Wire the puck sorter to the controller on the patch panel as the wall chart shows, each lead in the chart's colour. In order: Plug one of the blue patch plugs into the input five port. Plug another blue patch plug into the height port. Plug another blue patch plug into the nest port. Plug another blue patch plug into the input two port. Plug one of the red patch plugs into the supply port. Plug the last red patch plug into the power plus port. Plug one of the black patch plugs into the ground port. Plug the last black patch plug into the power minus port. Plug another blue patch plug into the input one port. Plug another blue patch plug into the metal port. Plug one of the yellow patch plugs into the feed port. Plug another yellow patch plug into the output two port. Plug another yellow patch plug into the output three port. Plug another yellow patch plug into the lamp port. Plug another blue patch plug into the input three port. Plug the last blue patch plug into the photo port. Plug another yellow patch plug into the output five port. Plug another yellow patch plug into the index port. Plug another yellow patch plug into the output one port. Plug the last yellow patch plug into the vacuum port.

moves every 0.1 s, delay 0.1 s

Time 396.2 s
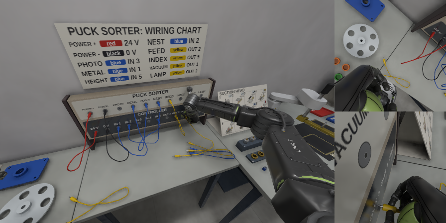C536 R527621399452578540588542522000t516535606i519556608m506545563r490543556l478542551e583566322 L404571285584549522553418478014t517474606i517432608m507456574r490460566l479461559e369555197 E483536

R498496506
R497495510
R496494513
R495494514
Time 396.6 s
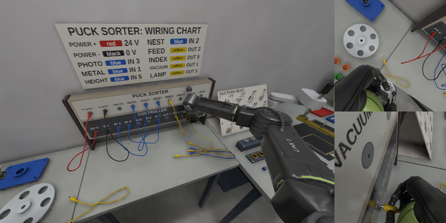C536 R527621401452578540588542522000t514535606i519556608m506545563r490543556l478542551e581566323 L404571285584549522553418477014t517474606i517432608m507456574r490460566l479461559e369555198 E483536

R495496513
R495498511
R497499510
R499498509
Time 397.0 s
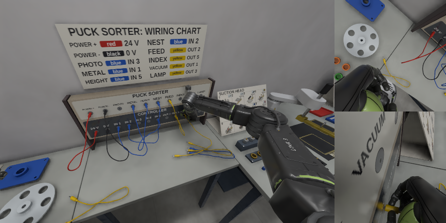C536 R526620403452578540588542522000t513536605i519556608m506545563r490543556l478542551e579566324 L404571285584549522553418477014t517474606i517432608m507456574r490460566l479461559e369555198 E483536

R498497509
R497496509
R497497510
R497498509
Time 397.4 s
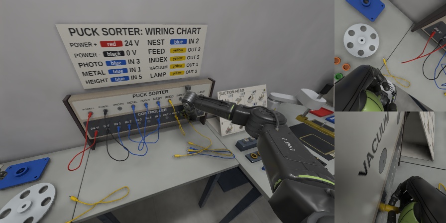C536 R526620403452578540588542522000t513536605i519556608m506545563r490543556l478542551e578566325 L404571285584549522553418477014t517474606i517432608m507456574r490460566l479461559e369555198 E483536

R499498505
R500498501
R500498500
hold
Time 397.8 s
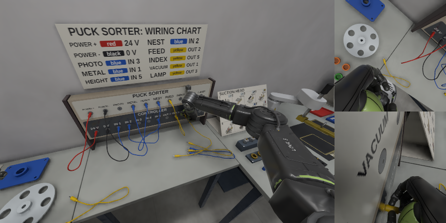C536 R526620402452578540588542522000t513536605i519556608m506545563r490543556l478542551e580566323 L404571285584549522553418478014t517474606i517432608m507456574r490460566l479461559e369555197 E483536

hold
hold
R499498502
R498498504
hold
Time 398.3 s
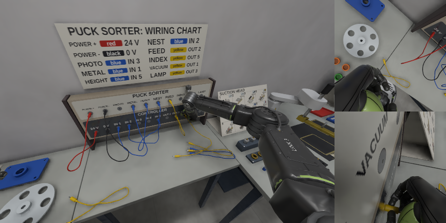C536 R526620402452578540588542522000t514536605i519556608m506545563r490543556l478542551e579566323 L404571285584549522553418478014t517474606i517432608m507456574r490460566l479461559e369555197 E483536

R498498505t506517491i504483489
Rt505511494i502489492m500499503r500499502l501499501
Rt504501499i500501497m500498507r500499504l501499504
Rt504493501i498510499m500500508r500497507l500499505
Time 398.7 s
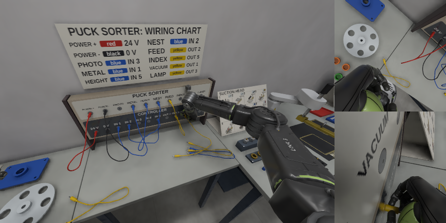C536 R526620403452578540588542522000t514536605i523557609m506545564r490542557l479541552e579566324 L404571285584549522553418477014t517474606i517432608m507456574r490460566l479461559e369555198 E483536

R499498505t503493501i494511499m500499508r500498508l500499504
Rt502491502i496511501m500500506r500499505e499496501
R500499500t502493502i497508501r500500502l500500502
Rt502493502i499502500r500500501l500500502
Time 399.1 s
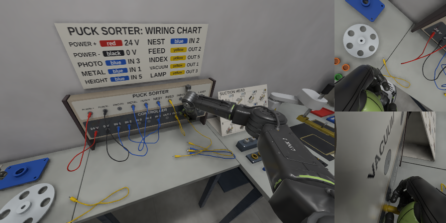C536 R526620403452578540588542522011t516529605i517568607m506543572r490540565l479540557e579564323 L404571285585549522553418478014t517474606i517432608m507456574r490460566l479461559e369555197 E483536

Rt503494502i500499500m500501503r500500501
R500498499
R502496497t503496501i500499500l500499501
R505491492t503497501m500500502
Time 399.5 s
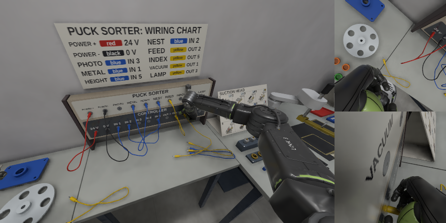C536 R526619403452578540588542523017t517524606i517569607m506544575r490540566l478540558e580564323 L404571285584549522553418478014t517474606i517432608m507456574r490460566l479461559e369555197 E483536

R510485485t502496500i500502500
R513481476500498499500t499500500m500500499
R514481469501494498500t498502499l501500500
R509486465502486496500
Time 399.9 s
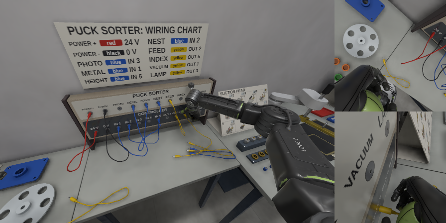C536 R530613395452578540588541525021t518521607i517570607m506544575r490540566l478539559e590561318 L404571284585549522553418478014t517474606i517432608m507456574r490460566l479461559e370554196 E483536

R504492464503479494500t499501500
R497498465504471493500t499502499i500497499m500500499r500500499e527496481
R493504465505466492500t499500500i499500500r500500501e526498480
R491510464507463492500t500503499i500497499r500500499e525500479
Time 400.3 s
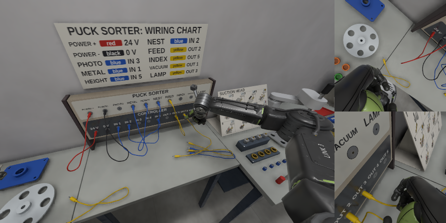C536 R530611380448581527577532556018t517524606i517569607m506544574r490540566l479539559e601561311 L404571285585549522553418478014t517474606i517432608m507456574r490460566l479461559e369555197 E483536

R491518463509462493500t500500501i500501501r500500501
R491526464510463495500t501503499i501497499r500500499
R491534466510463496500t500501501i500499501m500500501r500500501
R490539468510465498500t500503499i500496499m500499500r500500499
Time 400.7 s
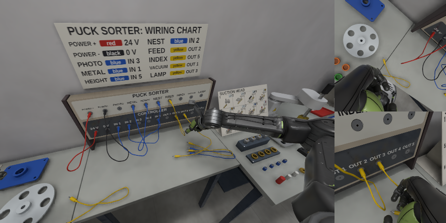C536 R525622363447584506531513594015t517526606i518567607m506544574r490540566l479539559e610563302 L404571285584549522553418478014t517474606i517432608m507456574r490460566l479461559e369555197 E483536

R489540471510468499500t500499501i499501501r500500501
R489538476508474500500t500502499i500498499m500500499r500500499
R490532482506482501500t500500501i500501501m500500501r500500501
R493523488503490501500e496508503
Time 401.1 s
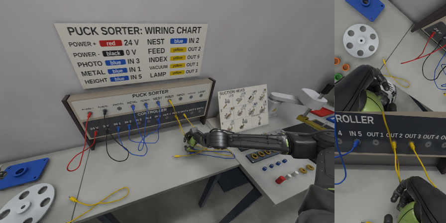C536 R521637353447585496495502600013t517527606i517567607m506543574r490540566l479539559e612569299 L404571285584549522553418478014t517474606i517432608m507456574r490460566l479461559e369555197 E483536

R496513494m500500501
R498505498
hold
hold
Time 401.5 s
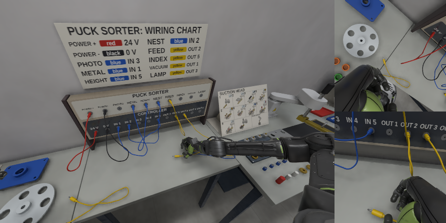C536 R519642350447585494490500599013t517527607i517567608m506543575r490540567l479539559e611570300 L404571285584549522553418478014t517474606i517432608m507456574r490460566l479461559e369555197 E483536

hold
R497504499
R493509499500501500500
R490514497500502500500
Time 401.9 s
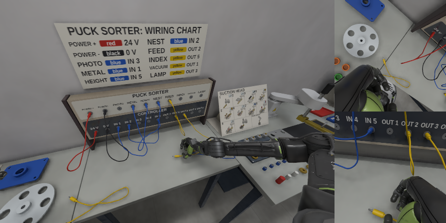C536 R518644350447585494490500600013t517527607i517567608m506543575r490540567l479539559e610572301 L404571285584549522553418478014t517474606i517432608m507456574r490460566l479461559e369555197 E483536

R488518497500503500500
R490518497
R494515498
R498510499
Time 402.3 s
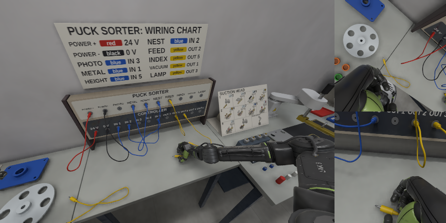C536 R514651349447585496493501600013t517527607i517567608m506543575r490540567l479539559e606578303 L404571285584549522553418478014t517474606i517432608m507456574r490460566l479461559e369555197 E483536

R499507498
hold
Rl500500501
hold
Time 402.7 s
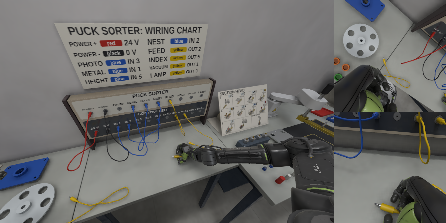C536 R513653349447585496493500600013t517527606i517567608m506543575r490540567l479539559e605579303 L404571285584549522553418478014t517474606i517432608m507456574r490460566l479461559e369555197 E483536

hold
Rt500505500i500495500
hold
Ri500495500
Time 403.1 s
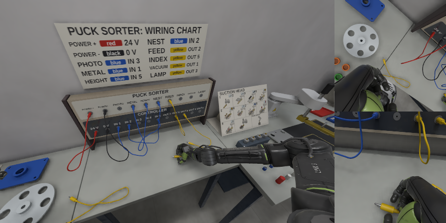C536 R513653349447585496493500600007t518531606i518563608m506543575r490540567l479539560e605579303 L404571285585549522553418478014t517474606i517432608m507456574r490460566l479461559e369555197 E483536

Ri501495500
Ri501495500
R502499499t500497500i501495500
R502496499i500495500
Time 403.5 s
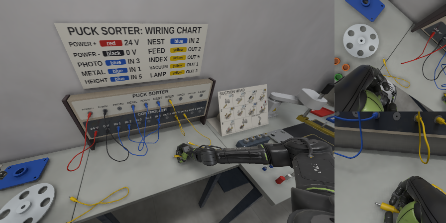C536 R513653349447585496493500600004t518532606i519558608m506543575r490540567l479539560e605579303 L404571285585549522553418478014t517474606i517432608m507456574r490460566l479461559e369555197 E483536

R501493500i500495500r500500499
R500488500t500498500i501495500
R501482499i501495500
R501484499i501495499
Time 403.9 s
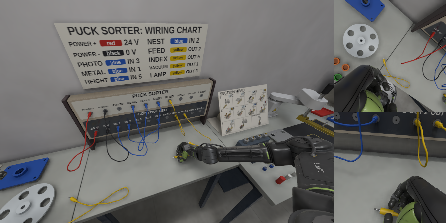C536 R513649349447585496493500600004t518528606i519553608m506543575r490540566l479539560e606577303 L404571285585549522553418478014t517474606i517432608m507456574r490460566l479461559e369555197 E483536

Ri500495499
Rt500504499i500497498m500500499l500500499
R501499500t501511496i502492495m500500497r500501498l500500498
Rt500505500i500502501m500501500r499500500l500501500
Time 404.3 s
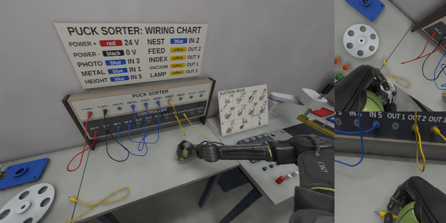C536 R513647349447585496493501600000t518532605i520547606m506543573r490540565l479539559e607576303 L404571285584549522553418478014t517474606i517432608m507456574r490460566l479461559e369555197 E483536

R501502499t500504501m500500501r500500501l500500501
R500508499t499503501l500500501e496502503
R500513499t500504501
R500514500t500505500
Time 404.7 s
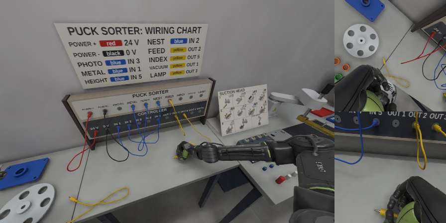C536 R513650349447585496493500600000t517537606i520550608m506543574r490540566l479539560e606577303 L404571285584549522553418478014t517474606i517432608m507456574r490460566l479461559e369555197 E483536

R501511499t500491500i498515500
R502509498t498485502i497520500
Rt498482503i497521499
Rt497483504i499508500
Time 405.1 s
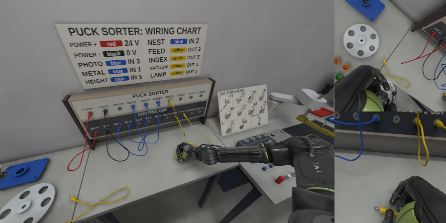C536 R514653350447585496493501600017t518525606i517571607m506543574r490540566l479539560e605578304 L404571285584549522553418478014t517474606i517432608m507456574r490460566l479461559e369555197 E483536

Rt498492502i500501500
Rt499501500i500497501
hold
Rt500506498i501494498m500500499r500500499l500500499
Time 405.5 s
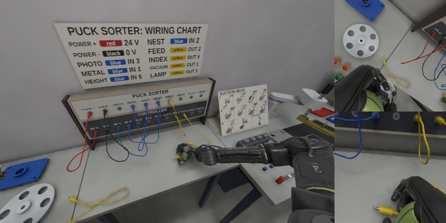C536 R513653349447585496493501600019t517522607i517569608m506543574r490540566l479539560e605579303 L404571285585549522553418478014t517474606i517432608m507456574r490460566l479461559e369555197 E483536

Rt501513496i502488495m500500497r500500497l500500497
Rt501514495i502487494l501500497
R500497499t500498501i499505502m500500501r500500501l500500501
R500494499l500500502
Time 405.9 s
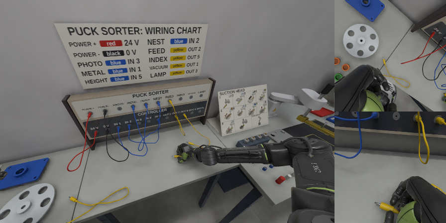C536 R513653349447585496493501600003t518533603i519559604m507543572r490540564l479539557e605579303 L404571285584549522553418478014t517474606i517432608m507456574r490460566l479461559e369555197 E483536

R502489499t499491503i498510504
R505484499t500497501
R508481500i500498500
R512480501t500504499i501494498m500500498r500500498l501500499
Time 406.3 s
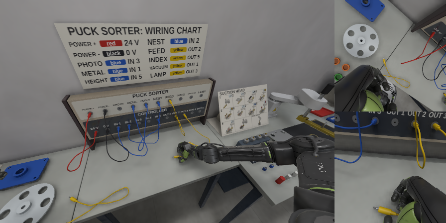C536 R515647349447585496493500600016t517525606i517569608m507543574r490540566l478539559e608575302 L404571285585549522553418478014t517474606i517432608m507456574r490460566l479461559e369555197 E483536

R513483500t500502500i500498499m499500500r499500500l501500500
R511488499t500506499i500496499m500500498r500500498l500500499
R506493499t500500501i499502501m500500501r500500501l500500501
Ri500502501
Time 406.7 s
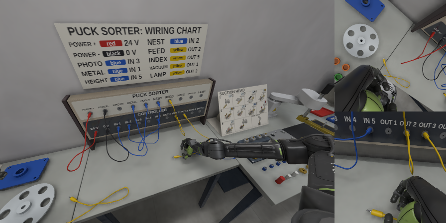C536 R519642350447585496493500600009t517530606i518565607m506543573r490540565l479539559e611571299 L404571285584549522553418478014t517474606i517432608m507456574r490460566l479461559e369555197 E483536

Rt500497501
hold
hold
R498504499
R494509498501498500500
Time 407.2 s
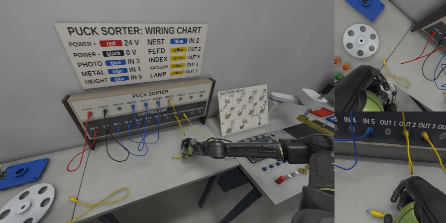C536 R519642350447585496493500600013t517527607i518567608m506543574r490540566l479539560e611572299 L404571285585549522553418478014t517474606i517432608m507456574r490460566l479461559e369555197 E483536

R489514498500497500500
R486517498500497500500
R489518498500498500500
R494515498e492507506
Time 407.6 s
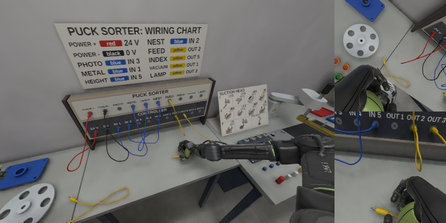C536 R514649349447585494489500599013t517527607i518567608m506543574r490540566l479539560e606577303 L404571285584549522553418478014t517474606i517432608m507456574r490460566l479461559e369555197 E483536

R498511499e495504504
R499506499e497505501
R500504499500499500500
hold
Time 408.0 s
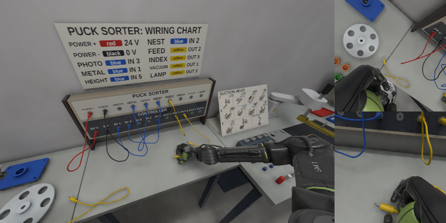C536 R513653349447585494488500599013t517527606i518567608m506543574r490540566l479539560e605578304 L404571285584549522553418478014t517474606i517432608m507456574r490460566l479461559e369555197 E483536

hold
hold
Rt500505500i500495500
hold
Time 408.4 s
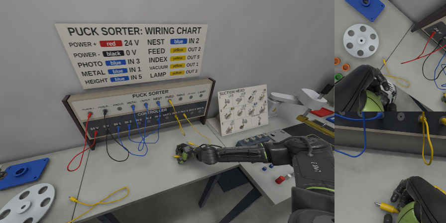C536 R513653349447585493488500599013t518527606i518567607m506543574r490540566l479539560e605578304 L404571285584549522553418478014t517474606i517432608m507456574r490460566l479461559e369555197 E483536

hold
Ri500496500
Ri500496501
R501499499t499501501i500496501
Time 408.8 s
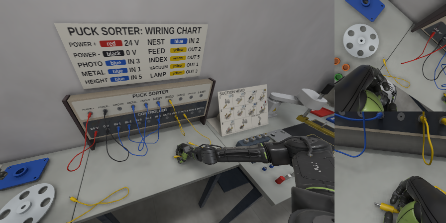C536 R513653349447585493488500599006t518532606i518561607m506543574r490540566l479539560e605579304 L404571285585549522553418478014t517474606i517432608m507456574r490460566l479461559e369555197 E483536

R501497499t499503500i500496500
R501494498t500504500i501495500
R501490499t500504500i501495500
R501485499t501502498i501497498
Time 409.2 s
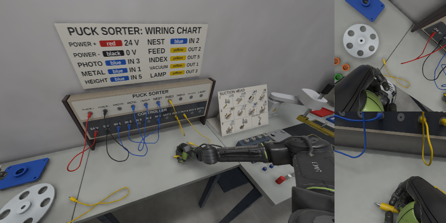C536 R513652349447585493488500599002t517534607i518557608m506543574r490540566l479539560e606577303 L404571285585549522553418478014t517474606i517432608m507456574r490460566l479461559e369555197 E483536

R501483499t501510495i502490494m500500498r500500497l500500498
R500487499t502517490i503484489m500500497
Rt502518490i503483489m500500497r500500497l501500497
Rm500500497r500500497l501501497
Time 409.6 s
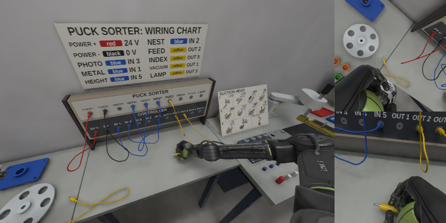C536 R513647349447585493488500599000t517535606i519556608m506543572r490540564l479539558e607575303 L404571285584549522553418478014t517474606i517432608m507456574r490460566l479461559e369555197 E483536

Rm500500497r500500497
Rm500500497r500500497l500500498
R501498500m500500497r500500497l500500498
R501492500500501500500
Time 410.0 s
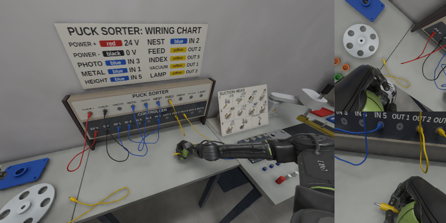C536 R513647349447585493488500599000t517535606i519556608m506543568r490540560l479540555e607575303 L404571285585549522553418478014t517474606i517432608m507456574r490460566l479461559e369555197 E483536

R503483502499503500500m500500497r500501497l500501498
R508469508497508500500
R516458514494513500500e508475497
R524450519490520500500m500501498r499501499l500501498
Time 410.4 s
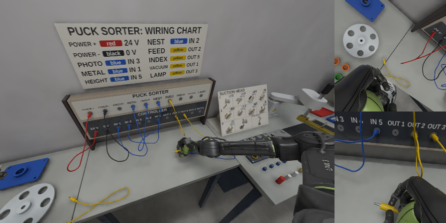C536 R516635353447584495499505600000t517535606i519556608m507543565r491541557l479541552e609568302 L404571285585549522553418478014t517474606i517432608m507456574r490460566l479461559e369555197 E483536

R530447523487525501500
R532447525486527503500
R534448526486527504500m500501499r500501499
R535452527486528506500
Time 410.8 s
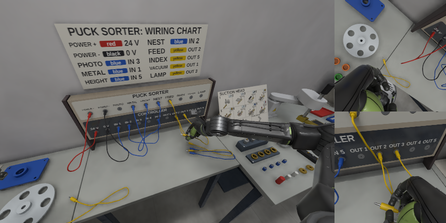C536 R527616362443582499531522592000t517535606i519556608m506544563r490542557l478541551e612560299 L404571285584549522553418478014t517474606i517432608m507456574r490460566l479461559e369555197 E483536

R535457529486530508500
R538463531487532509500
R540468533488534511500e496488504
R540472534489534513500
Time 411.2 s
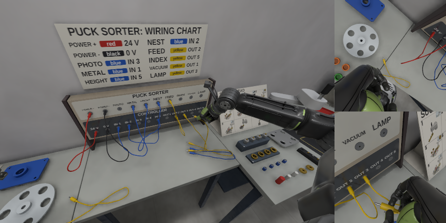C536 R543598375436576511563544564000t517535606i519556608m506545563r490542556l478541551e612555300 L404571285584549522553418478014t517474606i517432608m507456574r490460566l479461559e369554197 E483536

R537475534491532513500
R527482533494525511500
R514489532497518508500
R500497530499510504500
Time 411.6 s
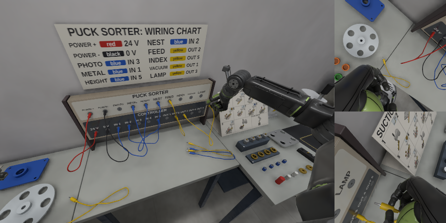C536 R556589391431566531573563528000t517535606i519556608m506545563r490542556l478541551e607553305 L404571285584549522553418478014t517474606i517432608m507456574r490460566l479461559e369554196 E483536

R491502526
R490503519
R494501512
R498499505
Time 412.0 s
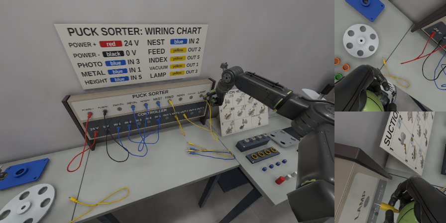C536 R553590401432565534573564523000t517535606i519556608m506545563r490542556l478541551e601553311 L404572284584549522553418478014t517474606i517432608m507456574r490460566l479461559e369554196 E483536

hold
hold
hold
hold
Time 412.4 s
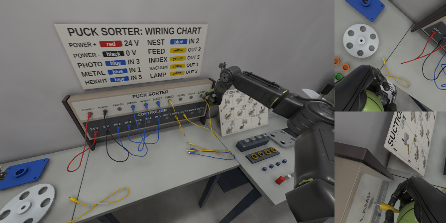C536 R553590402432565534573564524000t517535606i519556608m506545563r490542556l478541551e600553311 L404571284584549522553418478014t517474606i517432608m507456574r490460566l479461559e369554196 E483536

hold
R498501499
R497502499
R497501501
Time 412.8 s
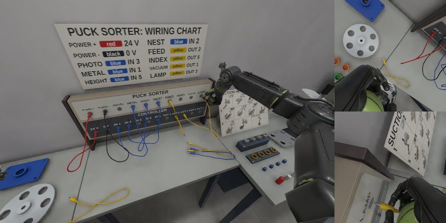C536 R552591402432565534573564524000t517535606i519556608m506545563r490542556l478541551e600554311 L404571284584549522553418478014t517474606i517432608m507456574r490460566l479461559e369554196 E483536

R498500503
R499500504
R500499504
R500498503499501500500
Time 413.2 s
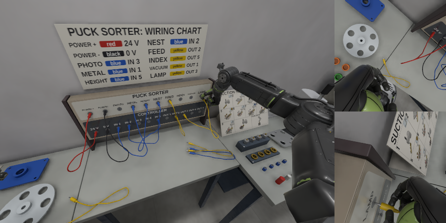C536 R551591404432565534573564524000t517535606i519556608m506545563r490542556l478541551e598554313 L404571284584549522553418478014t517474606i517432608m507456574r490460566l479461559e369554196 E483536

R500496502498503500500
R500496504498503499500
R500496505498502499500
hold
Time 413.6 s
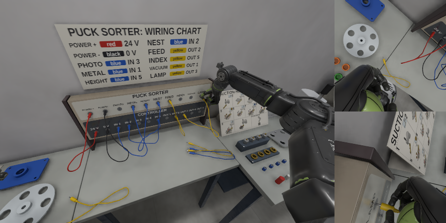C536 R551590406434567534574564519000t516535606i519556608m506545563r490542556l478541551e595553315 L404571285584549522553418478014t517474606i517432608m507456574r490460566l479461559e369555197 E483536

R500497502500501500500
R500498502
hold
hold
